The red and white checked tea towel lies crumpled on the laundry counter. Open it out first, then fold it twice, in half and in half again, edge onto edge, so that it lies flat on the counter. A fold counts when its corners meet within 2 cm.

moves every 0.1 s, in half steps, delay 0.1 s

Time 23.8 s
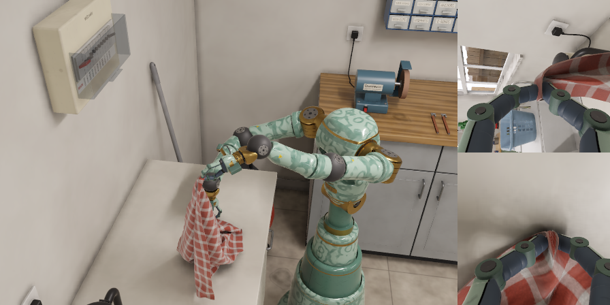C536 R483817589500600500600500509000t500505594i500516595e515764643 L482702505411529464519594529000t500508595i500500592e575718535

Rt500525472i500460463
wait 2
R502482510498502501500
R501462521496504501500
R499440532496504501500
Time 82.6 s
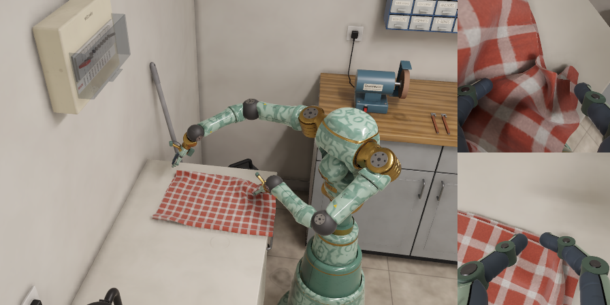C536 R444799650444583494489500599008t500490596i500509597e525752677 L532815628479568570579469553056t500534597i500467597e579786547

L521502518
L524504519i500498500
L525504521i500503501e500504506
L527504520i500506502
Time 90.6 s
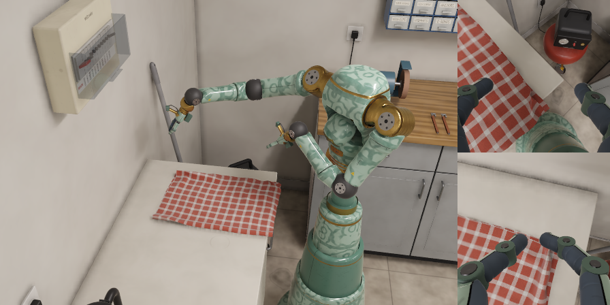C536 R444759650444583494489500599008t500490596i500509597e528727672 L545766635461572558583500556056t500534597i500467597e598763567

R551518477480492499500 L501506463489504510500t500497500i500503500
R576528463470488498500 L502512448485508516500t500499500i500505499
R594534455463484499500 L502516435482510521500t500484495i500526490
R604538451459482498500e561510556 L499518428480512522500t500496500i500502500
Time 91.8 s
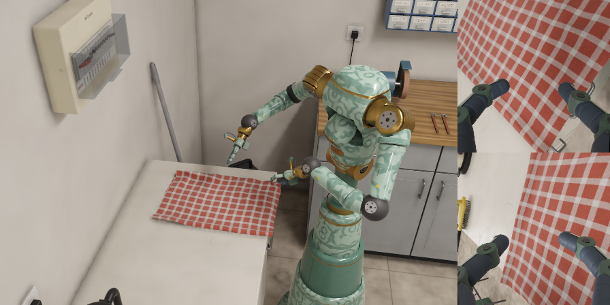C536 R504782629454556431485571568033t500478596i500522597e571743694 L544782594438568539578557525033t500522597i500478597e613758534

R615542500467518485500 L506542436477512525500
R612542508474522486500 L508544440480510522500
R607540514478524487500 L508544446482510520500
R604540521482528485500 L507544450482510520500
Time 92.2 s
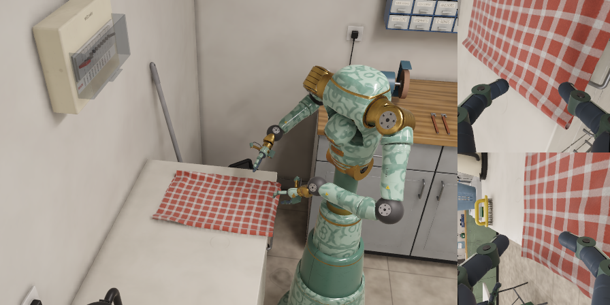C536 R528791630449545427503586551033t500478596i500522597e595745692 L544792581430562534568573508033t500522597i500478597e622755527

R601542527484530485500 L507546455484510519500
R598542530484532485500 L506548457484508521500
R586544526484532487500 L505546462484508519500
R568544522490530489500 L504544471486508514500
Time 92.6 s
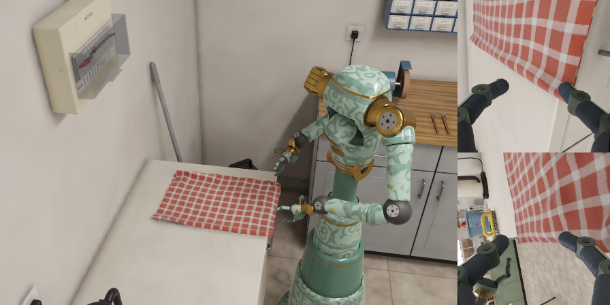C536 R549801636437542435523590536033t500478596i500522597e623745676 L545802571423556532557582494033t500522597i500478597e628755527

R546548515495528491500 L499546481490506512500
R524554508499530492500 L497550492491504510500
R512556504501530491500e503522450 L497548499494502507500
R504548500500526494500e495520463 L496542501494502507500
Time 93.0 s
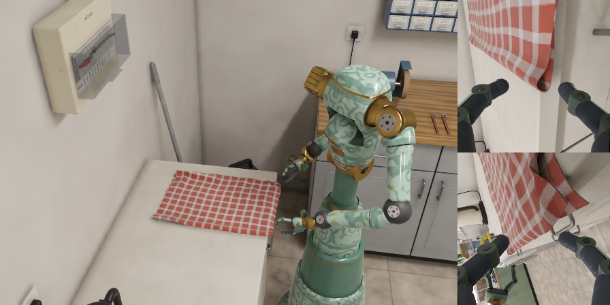C536 R558812638427545449536589526033t500478596i500522597e632746660 L545813567420552531549586485033t500522597i500478597e630759532

R502532499500516496500 L499530503
R500514500501508497500
hold
R499500503
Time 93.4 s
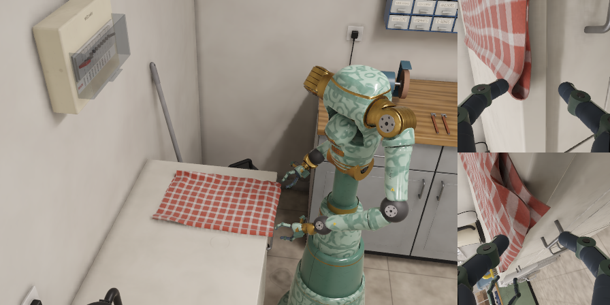C536 R558818638423547457541588523033t500478596i500522597e631749654 L545818568419550530547586482033t500522597i500478597e630762537

hold
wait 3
R498500501 L496500501
hold
R499500503
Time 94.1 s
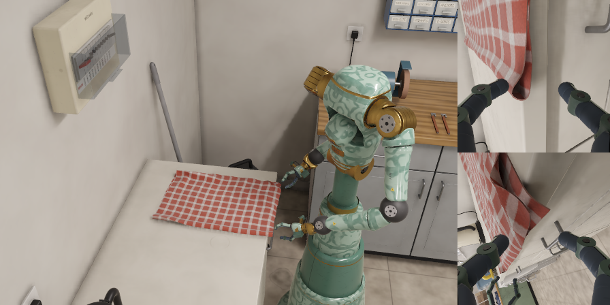C536 R558818638423547457541588523033t500478596i500522597e631749654 L545818568419550530547586483033t500522597i500478597e629762537

hold
hold
R486500492 L489500506
R473502484 L476500511
R468500482 L473498512
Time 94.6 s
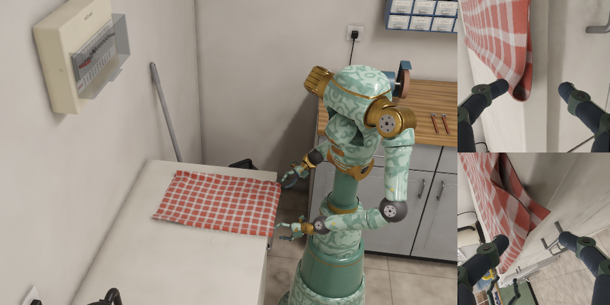C536 R556818638423547457541588523033t500478596i500522597e630750654 L544818568419550530547586483033t500522597i500478597e628762537

R470498483 L474498510
R473498484 L476498509
R478496487 L480496509
R486496492 L489496506
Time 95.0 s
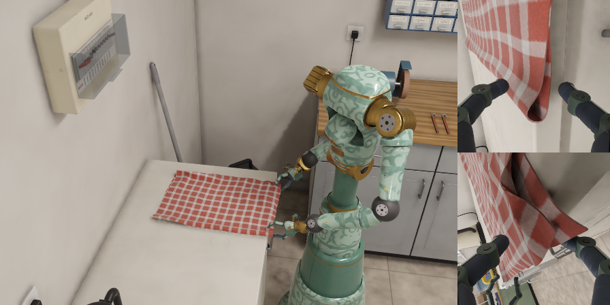C536 R550818634423547457541588523033t500478596i500522597e627752656 L538818570419550530547586483033t500522597i500478597e623763539

L496498501
hold
hold
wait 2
Rt500505500i500495500 L499498503t500495500i500505500
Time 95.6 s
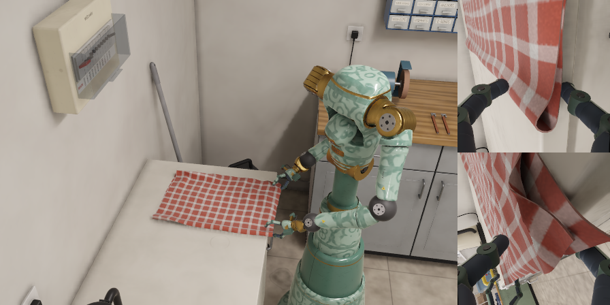C536 R548818633423547457541588523033t500478596i500522597e626753656 L536818571419550530547586483033t500522597i500478597e621763539

R500498500 L499496503
Rt500505500i500495500 L498496501t500495500i500505500
Rt500505500i500495500 Lt500494500i500505500
Rt500505500i500495500 Lt500495500i500505500
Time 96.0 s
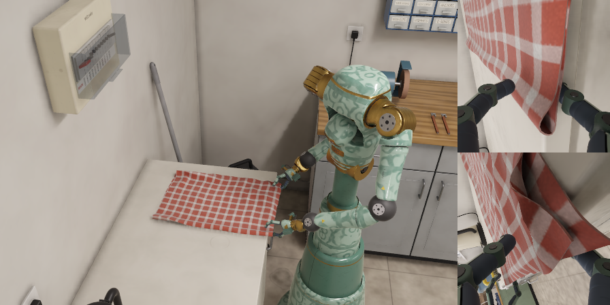C536 R548817633423547457541588523023t500483597i500517597e626753656 L536817571419550530547586483023t500517597i500483597e621763539

R501500502t500505500i500495500 Lt500494500i500505500
Rt500505500i500495500 Lt500494500i500505500
Rt500505500i500495500 Lt500494500i500505500
Rt500505500i500495500 Lt500494500i500505500
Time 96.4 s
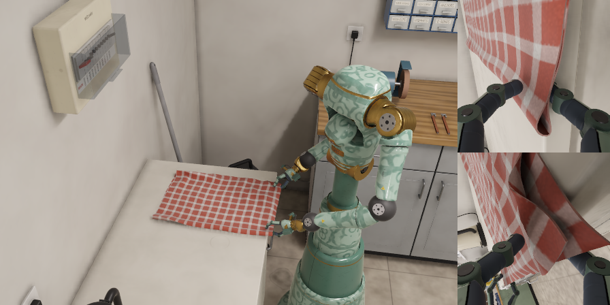C536 R548817633423547457541588523012t500489597i500512597e626753656 L536817571419550530547586483010t500510597i500488597e621763539

Rt500505500i500495500 Lt500494500i500505500
Rt500505500i500494500 Lt500493499i500506500
Rt500505500i500493499 Lt500492499i500506500
Rt500505500i500493499 Lt500492499i500506500
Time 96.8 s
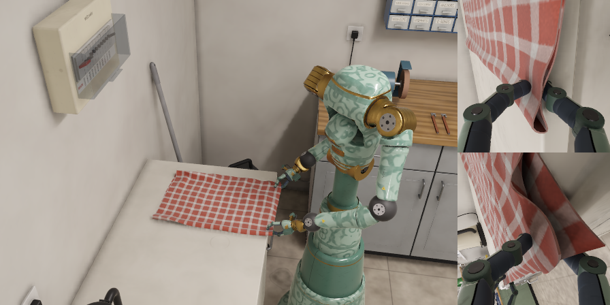C536 R548817633423547457541588523003t500495597i500509598e626753656 L536817571419550530547586483002t500507598i500494597e621763539

Rt500506500i500492499 Lt500491498i500507499
Rt500506499i500491498 Li500509499
Rt500505499i500490498 Lt500485492i500517491
R496500501t500518489i500473484 Lt500471479i500534470
Rt500529475i500461461 Lt500463464i500539446
Rt500534461i500459440 Lt500462459i500539440
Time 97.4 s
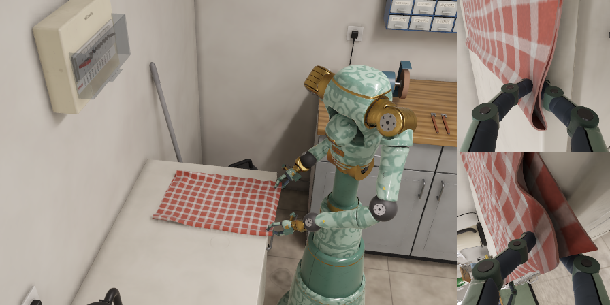C536 R548817633423547457541588523000t500497598i500508599e626753657 L537817571419551530547586483000t500506599i500495599e621763539

hold
Rt500533463i500459442 Lt500462460i500539441
Rt500531466i500458444 Lt500462461i500538442
Rt500530468i500458445 Lt500461462i500538443
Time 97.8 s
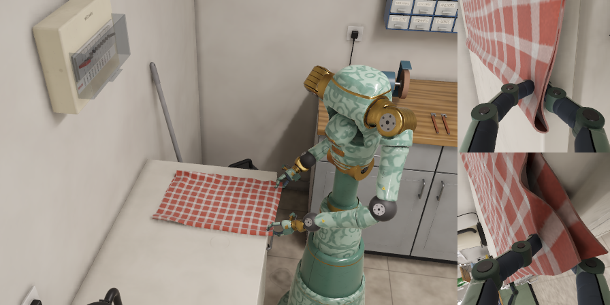C536 R548817633423547457541588523000t500502595i500509597e626753657 L536817571419550530547586483000t500507597i500496597e621763539

Li500538444
R497498503500498494500 L499498503
R494492502497496480500 L501494502499500498500
R494488502495494468500 L501488502499500496500
R496484501493494464500 L501486502498498494500t500462465i500538448
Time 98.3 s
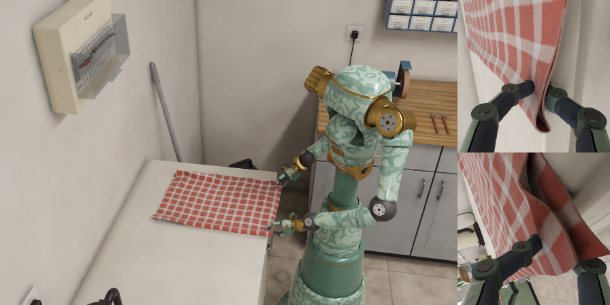C536 R548817633427552455547586522000t500502595i500509597e623752664 L536817571419551530548586483000t500507597i500497597e621762538

R501484502494494460500t500527474i500458455e361456638 L501486502498498494500t500465474i500537461
R500482500494492455500t500522482i500461468e339450608 L502484499500498494500t500470482i500532473
R494476500494486449500t500517489i500467479e318438580 L499476498500496494500t500473486i500529479
R484468502493480445500e305424548 L498468501499494492500t500473485i500529478e487480475
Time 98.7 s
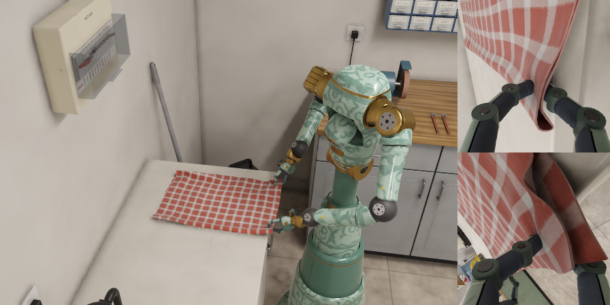C536 R547814633447568449569569521000t500501595i500509597e596743694 L536814571421555529552584482000t500507598i500496598e620760535

R473460501490474444500 L494460502498492490500
R469460503491476452500 L494460500498492490500
R478472504495484470500 L496472500500494494500
R490482502499490485500 L502484499500496496500
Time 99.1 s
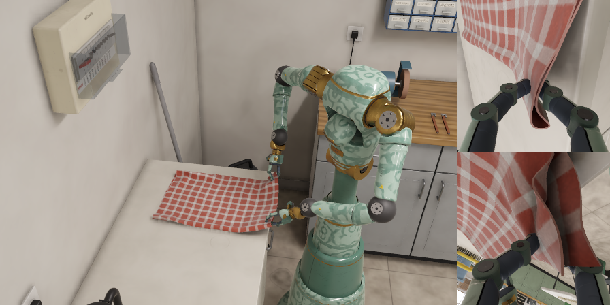C536 R543807633486578439586540531000t500500596i500509599e556725699 L535806571424560524558580484000t500506599i500495599e617756530

R496486500498494490500 L504488500
R496488500497494491500 L503488501499498498500
R494488502497494492500 L498488501
R494488500499494492500 L498490501499498498500
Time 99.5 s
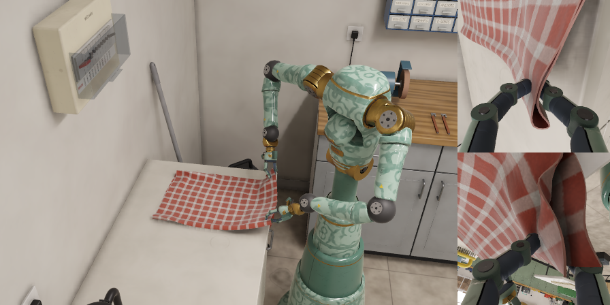C536 R541804633497578437588532535000t500500596i500509599e547719696 L535804571425562522561578486000t500506599i500495599e616755529

R495488498499494492500 L500490500
R494488502499494492500 L502488499499498498500
R497488503498496490500 L502488499
R496490501498496490500 L502488499501498497500
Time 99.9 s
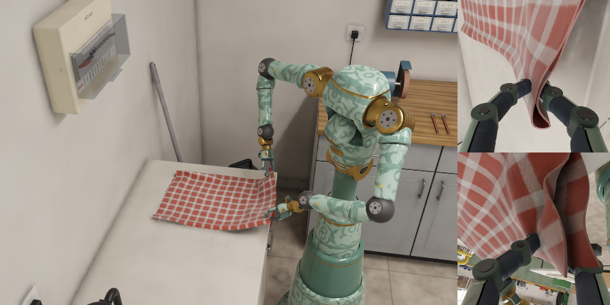C536 R539801633505577436588527539000t500500596i500509599e542715693 L534801571426563521562577486000t500506599i500495599e616754528

R492484501498492490500 L500484500501496497500
R481466501501488487500 L496466501500492496500
R470450500506486483500t500519487 L494450502500488494500
R467448502509486484500 L496446501500488494500
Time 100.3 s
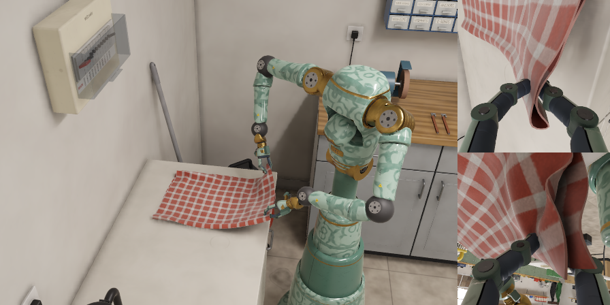C536 R537798633513576436588521542000t500500596i500509599e541712693 L533799571426565519564576488000t500506599i500495599e614753527

R471454502508486486500 L498452501500490496500
R478464499505490490500 L498464501500492496500
R491480499 L501480502499496498500
hold
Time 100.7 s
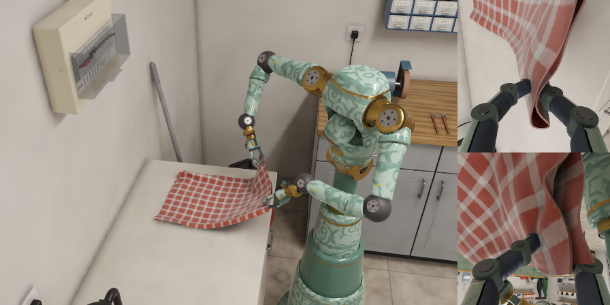C536 R529788634529577443585508553000t500500596i500509599e541708694 L532788572428568513568573494000t500506599i500495599e612752526

hold
hold
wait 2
R506498498 L503498497
hold
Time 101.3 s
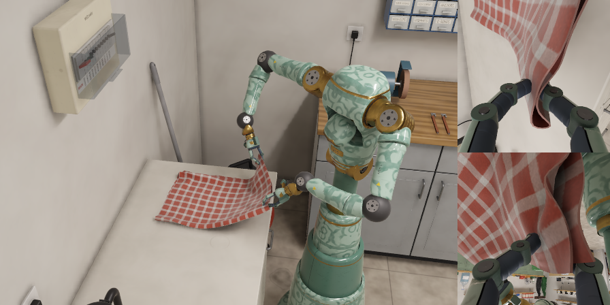C536 R529787634529577443585507553000t500500596i500509599e541708694 L532787572428568513568573494000t500506599i500495599e611752526

L504498499
hold
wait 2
R496478500502498499500 L502478499501498497500
R485454499 L500454500500494494500
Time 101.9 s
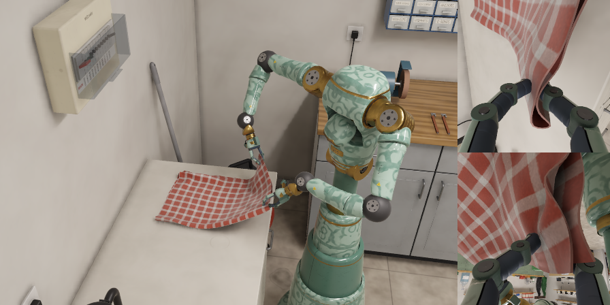C536 R529787633529577443585507553000t500500596i500509599e541708694 L532787572428568513568573494000t500506599i500495599e612751526

R474428499504496499500 L496428501501490491500e466474489
R468408499506496498500 L494408502501486487500e453464489
R468394499504496500500e523472515 L494394500503486484500e444458493
R470386500504496505500 L496384501502488482500e438452495
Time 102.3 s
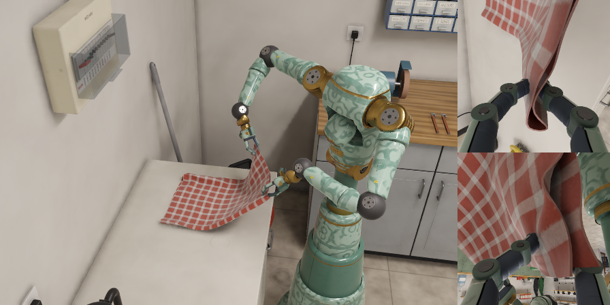C536 R524773633531578446583505555000t500500596i500509599e544702696 L531773572432573508573568499000t500506599i500495599e605746524

R479380501503498508500 L498380501502490482500t500474483e435444498
R485378501502500510500 L498378501502492482500
R491376499500500513500 L500376500503494484500
R495378498499502513500 L500376500503496486500
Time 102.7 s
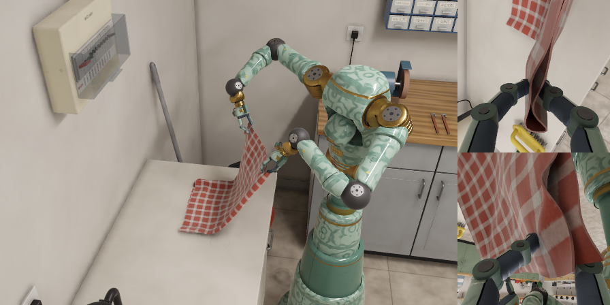C536 R518747634528581448582508556000t500500596i500509599e550696699 L529748572442581505582558506000t500506599i500495599e592735524

R499378498497504514500 L502378499502498489500e453406500
R502380499497504514500 L502380499502500493500e470378488
R504384499495504515500 L504386499502500495500e485370488
R504394499495504515500e496502500 L504394499502500495500e495388498
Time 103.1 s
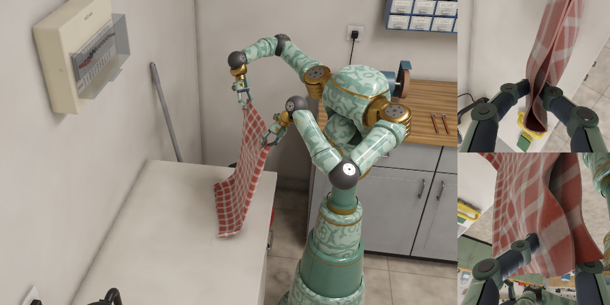C536 R517724634519582447582516555000t500500596i500509599e554694701 L529724572449586505586551508000t500506599i500495598e582714524

R504418500497504510500e480512492 L504418499500500496500e500418504
R504446500498502507500i500466477 L504444500e498450507
R504470499 L502470499e498480505
L504490499e499494503
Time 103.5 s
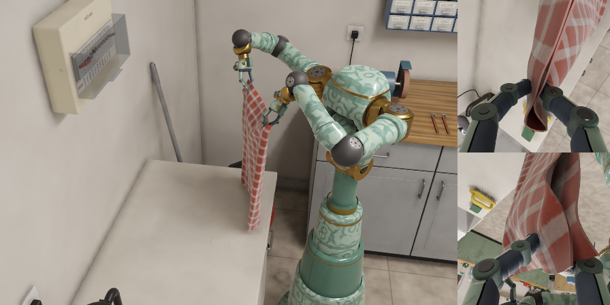C536 R517703634510582444582526551000t500500596i500509599e552695700 L529703572452588505588548509000t500506599i500495598e581695524

hold
hold
hold
hold
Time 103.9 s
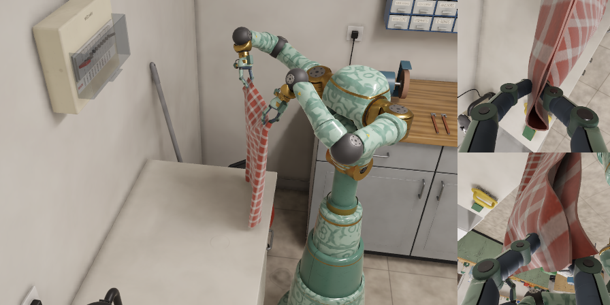C536 R517702634509582444582526552000t500500596i500509599e551695700 L529702572452588505588548508000t500506599i500495598e581695524

hold
hold
hold
hold
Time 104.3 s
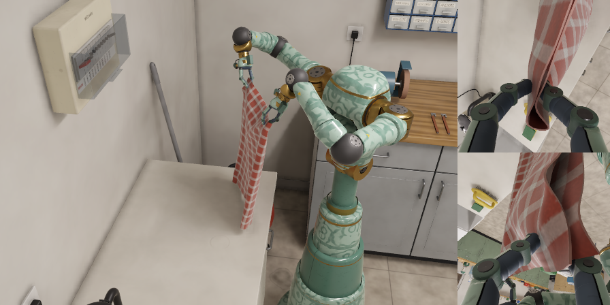C536 R517702634509582444582526551000t500500596i500509599e551695700 L529702572452588505588548508000t500506599i500495598e581695524

hold
hold
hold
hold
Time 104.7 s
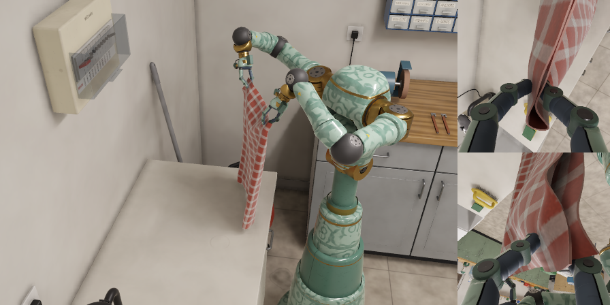C536 R517702634509582444582526552000t500500596i500509599e551695700 L529702572452588505588548508000t500506599i500495598e581695524

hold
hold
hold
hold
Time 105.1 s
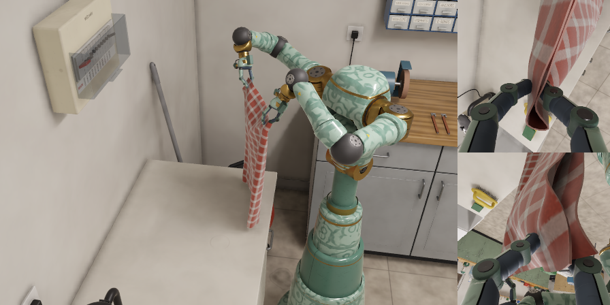C536 R517702634509582444582526552000t500500596i500509599e551695700 L529702572452588505588548508000t500506599i500495598e581695524

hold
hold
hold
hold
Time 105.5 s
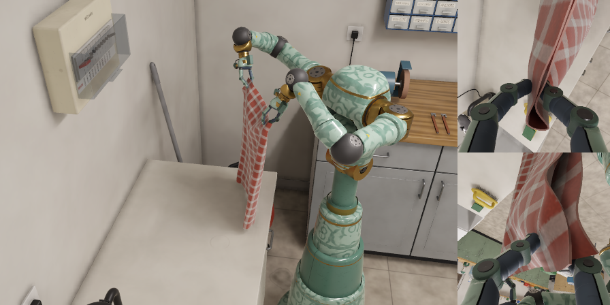C536 R517702634509582444582526552000t500500596i500509599e551695700 L529702572452588505588548508000t500506599i500495598e581695524

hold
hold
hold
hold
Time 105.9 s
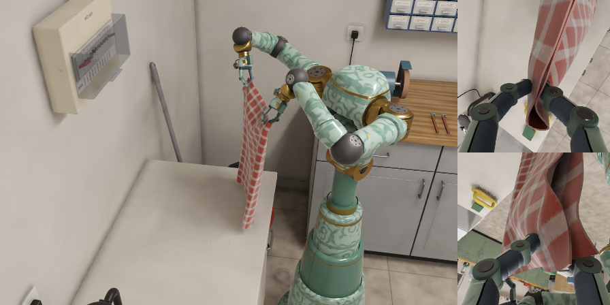C536 R517702634509582444582526552000t500500596i500509599e551695700 L529702572452588505588548508000t500506599i500495598e581695524

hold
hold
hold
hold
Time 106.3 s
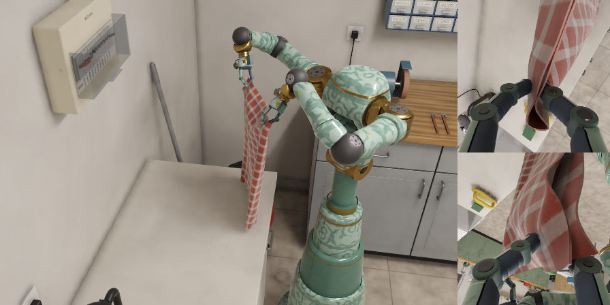C536 R517702634509582444582526552000t500500596i500509599e551695700 L529702572452588505588548508000t500506599i500495598e581695524

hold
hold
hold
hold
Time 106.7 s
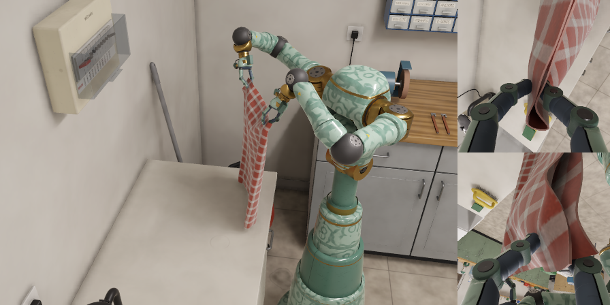C536 R517702634509582444582526552000t500500596i500509599e551695700 L529702572452588505588548508000t500506599i500495598e581695524

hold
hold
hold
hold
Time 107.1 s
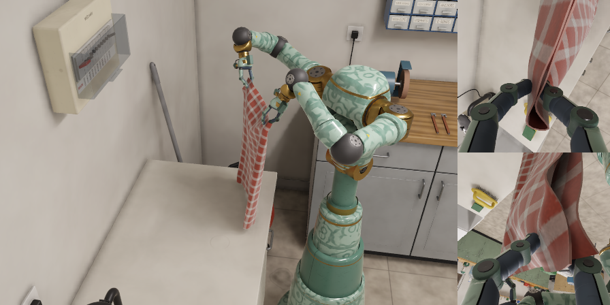C536 R517702634509582444582526552000t500500596i500509599e551695700 L529702572452588505588548508000t500506599i500495598e581695524

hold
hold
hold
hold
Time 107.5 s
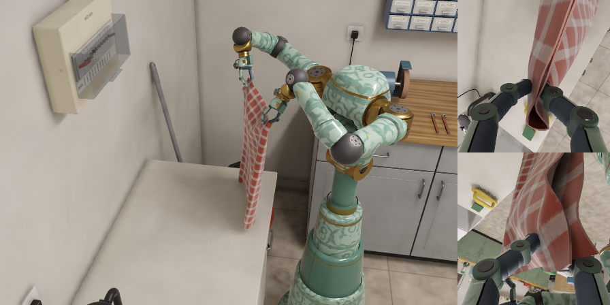C536 R517702634509582444582526552000t500500596i500509599e551695700 L529702572452588505588548508000t500506599i500495598e581695524

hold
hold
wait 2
R523500504501502497500 L524500502502500493500e508492493
R544504509500504496500 L545502507504500488500e517480487
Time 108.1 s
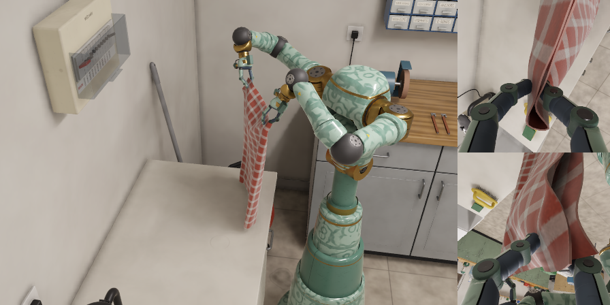C536 R517702634509582444582526552000t500500596i500509599e551695700 L529702572452588505588548508000t500506599i500495598e581695524

R557508511500502496500 L557508509505500483500e517484487
R552512509 L550512509503500480500e509488495
R516516503501500497500 L515516501503500480500e501490502
R475520494 L474520493504500482500e489500510
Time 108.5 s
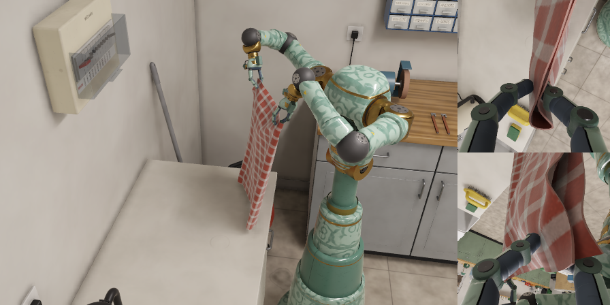C536 R527704636511582444583523550000t500500596i500509599e561693704 L539704574463593508593536510000t500506599i500495598e584691522

R431524485501500502500 L431524485505500485500e473508525
R401524479500500504500 L401526479503500490500
R391530476498500507500 L389530477500500500500
R391540476497500510500 L391540476498500511500
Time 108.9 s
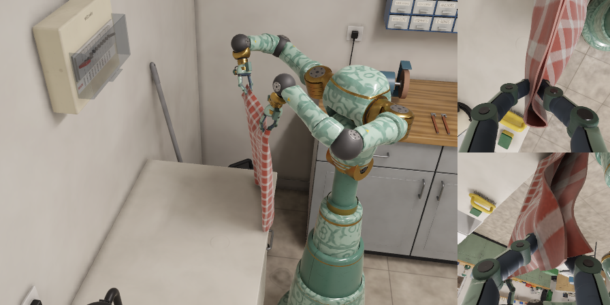C536 R513710633511582444583524550000t500500596i500509599e550696699 L525710571474596510596525510000t500506599i500495598e579692526

R396552479498500511500 L397552476495500521500
R403564478499500513500 L404564478494500530500
R410576480497500514500 L410578480492500537500
R414586481497502514500 L416588480491500540500
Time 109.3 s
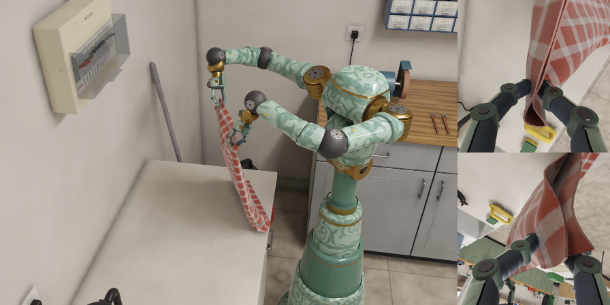C536 R492719629506582443581530550000t500500596i500509599e536703690 L504719567464593508593535510000t500506599i500495598e573698534

R421596482497502516500 L423596482492500541500
R428600484497500516500 L431602485492500541500
R436598487497500514500 L438598487492500541500
R445588488497500514500 L445588488493500539500i500531477
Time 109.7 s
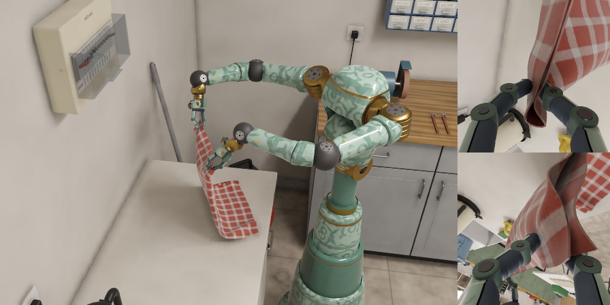C536 R470742625496580441577540549000t500500596i500509599e528712680 L483742562436577502576564506000t500506599i500495599e570712539

R460564491498500511500 L461566493494500530500
R476542494 L477542496495500521500
R492518496 L492520496498500511500
R501502497
